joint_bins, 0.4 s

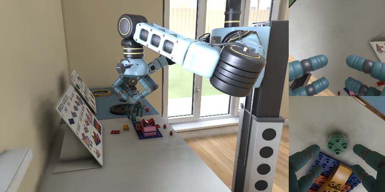R joints 71 42 -100 70 -88 67 -23, 504 -266 37, -11 9 -99, -64 -77 0, 49, tips 19 -33 131, 19 32 131, -19 32 131, -19 -32 131. L joints 63 71 -46 112 -92 110 18, 423 339 318, 0 1 -100, 94 -34 0, 22, tips 19 19 109, 19 -19 109, -19 -19 109, -19 19 109. Torso joints 710. Base. Camera 337 970 511, 9 -96 -27, -100 -8 -1

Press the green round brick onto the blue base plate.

125 125 128 123 128 125 126 115 128 128 128 128 128 128 128 128 128 128 128 128 128 128 128 128 128 128 128 51 128 128 128 128 128 128 128 128 128 128 128 128 128 128 128 128
